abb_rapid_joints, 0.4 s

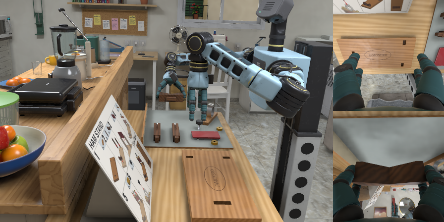R joints 66 68 -67 87 -60 80 12, 488 -274 111, -2 64 -77, -100 -3 1, 112, tips 19 -70 128, 19 75 125, -19 73 127, -19 -69 129. L joints 84 75 -58 107 -83 115 -57, 411 368 245, 0 0 -100, 0 -100 0, 112, tips 19 66 131, 19 -66 131, -19 -66 131, -19 66 131. Torso joints 680. Base. Camera 512 1361 573, 0 -95 -32, -100 -1 3
T_ROB_R: MoveAbsJ [65.6,67.6,-66.6,86.7,-60.1,80.3,12.3], vmax, fine, tool0;
T_ROB_R: g_MoveTo 111.7;
T_ROB_R: Set_thumb [19.2,-70.0,127.5];
T_ROB_R: Set_index [18.6,74.9,124.7];
T_ROB_R: Set_middle [-18.6,72.9,126.7];
T_ROB_R: Set_ring [-18.6,-68.6,128.5];
T_ROB_L: MoveAbsJ [84.2,75.2,-58.4,107.4,-83.2,115.2,-56.7], vmax, fine, tool0;
T_ROB_L: g_MoveTo 111.7;
T_ROB_L: Set_thumb [18.6,66.1,131.0];
T_ROB_L: Set_index [18.6,-66.1,131.0];
T_ROB_L: Set_middle [-18.6,-66.1,131.0];
T_ROB_L: Set_ring [-18.6,66.1,131.0];
Set_torso [679.8];
Set_base [0.0,0.0,0.0];

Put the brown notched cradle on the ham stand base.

T_ROB_R: MoveAbsJ [65.7,67.7,-66.6,87.4,-60.2,80.2,12.9], vmax, fine, tool0;
T_ROB_R: Set_thumb [17.1,-51.3,133.5];
T_ROB_R: Set_index [19.6,45.0,133.7];
T_ROB_R: Set_middle [-17.6,27.0,134.7];
T_ROB_R: Set_ring [-17.6,-27.8,134.5];
T_ROB_L: MoveAbsJ [84.0,75.9,-58.4,107.4,-83.1,114.9,-57.3], vmax, fine, tool0;
Set_base [-2.1,11.7,0.0];
